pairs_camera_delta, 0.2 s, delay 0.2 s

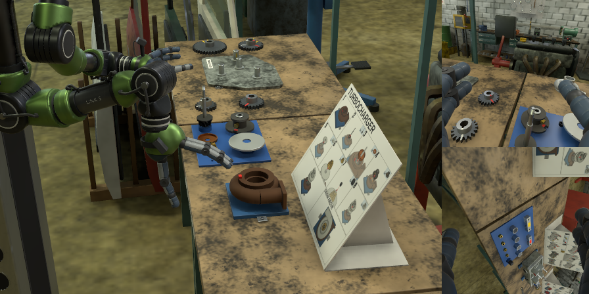R -45 72 1558, 64 74 19, 76 -59 -27, 126, tips 0 -75 146, 12 74 147, -12 74 147. L -115 -255 2150, 94 -19 29, 35 44 -83, 100, tips 0 59 145, 12 -58 147, -12 -58 147. Base. Camera 1028, -2 -88 -48

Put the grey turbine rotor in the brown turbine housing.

R: position x=+3 y=+3 z=-1 rotation rx=+0.2 ry=-0.1 rz=+0.2 index index_x=+0 index_y=+0 index_z=+0 middle middle_x=+0 middle_y=+0 middle_z=+0 | L: position x=+4 y=+1 z=-2 rotation rx=+0.1 ry=-0.1 rz=+0.0 thumb thumb_x=+0 thumb_y=+0 thumb_z=+1 index index_x=+0 index_y=+0 index_z=+0 middle middle_x=+0 middle_y=+0 middle_z=+0 | base forward=+55 left=-65 turn_left=+5.9
